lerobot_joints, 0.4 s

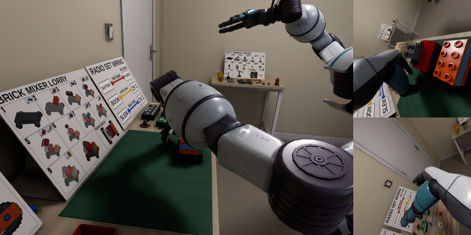R joints 112 120 -35 143 -115 75 -23, 482 -539 450, 97 7 -25, 1 -98 -22, 119, tips 21 -14 152, 30 130 154, 6 130 155. L joints 116 9 -76 79 104 -65 -80, 748 -268 43, 31 -29 -90, 70 71 1, 25, tips 21 -27 153, 22 -90 155, 9 -54 93. Torso joints 268. Base. Camera 825 539 414, -11 -93 -35, -99 11 4
{"right_j1.pos": 111.7, "right_j2.pos": 119.8, "right_j3.pos": -35.4, "right_j4.pos": 142.7, "right_j5.pos": -115.0, "right_j6.pos": 75.3, "right_j7.pos": -23.0, "right_grip.pos": 100, "right_thumb_x.pos": 21.3, "right_thumb_y.pos": -13.6, "right_thumb_z.pos": 151.9, "right_index_x.pos": 30.0, "right_index_y.pos": 129.6, "right_index_z.pos": 153.6, "right_middle_x.pos": 5.7, "right_middle_y.pos": 130.3, "right_middle_z.pos": 154.5, "left_j1.pos": 115.7, "left_j2.pos": 9.4, "left_j3.pos": -76.4, "left_j4.pos": 78.9, "left_j5.pos": 104.2, "left_j6.pos": -65.1, "left_j7.pos": -79.9, "left_grip.pos": 21, "left_thumb_x.pos": 21.5, "left_thumb_y.pos": -27.1, "left_thumb_z.pos": 153.3, "left_index_x.pos": 21.9, "left_index_y.pos": -89.8, "left_index_z.pos": 154.6, "left_middle_x.pos": 8.7, "left_middle_y.pos": -54.5, "left_middle_z.pos": 92.8, "t1.pos": 268.0, "forward.pos": 0.0, "left.pos": 0.0, "turn_left.pos": 0.0}

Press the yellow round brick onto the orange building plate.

{"right_j1.pos": 111.8, "right_j2.pos": 119.8, "right_j3.pos": -35.4, "right_j4.pos": 142.8, "right_j5.pos": -115.0, "right_j6.pos": 75.3, "right_j7.pos": -23.0, "right_grip.pos": 100, "right_thumb_x.pos": 21.2, "right_thumb_y.pos": -13.5, "right_thumb_z.pos": 151.9, "right_index_x.pos": 30.0, "right_index_y.pos": 129.5, "right_index_z.pos": 153.6, "right_middle_x.pos": 5.7, "right_middle_y.pos": 130.2, "right_middle_z.pos": 154.5, "left_j1.pos": 114.3, "left_j2.pos": 9.4, "left_j3.pos": -76.6, "left_j4.pos": 78.7, "left_j5.pos": 103.3, "left_j6.pos": -64.4, "left_j7.pos": -80.7, "left_grip.pos": 13, "left_thumb_x.pos": 21.5, "left_thumb_y.pos": -33.5, "left_thumb_z.pos": 153.3, "left_index_x.pos": 23.1, "left_index_y.pos": -83.3, "left_index_z.pos": 154.6, "left_middle_x.pos": 8.7, "left_middle_y.pos": -54.5, "left_middle_z.pos": 92.9, "t1.pos": 268.0, "forward.pos": 0.0, "left.pos": 0.1, "turn_left.pos": 0.0}
